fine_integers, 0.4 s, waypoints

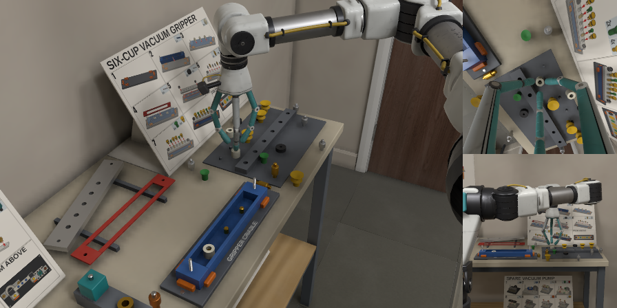R 577 -407 45, 0 1 -100, 52 -85 -1, 27, tips 0 -20 199, 17 10 200, -17 10 200. Base. Camera 149 383 659, 39 -71 -59, -88 -47 -2
57654,-40705,4493,-30171,-8552,6,2701,0,-1997,19934,1694,979,19959,-1741,1021,19959,0,0,0

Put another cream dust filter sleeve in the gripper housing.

57703,-40689,4133,-30248,-8539,-25,2732,0,-1948,19885,1726,986,19967,-1775,1030,19968,1,15,1
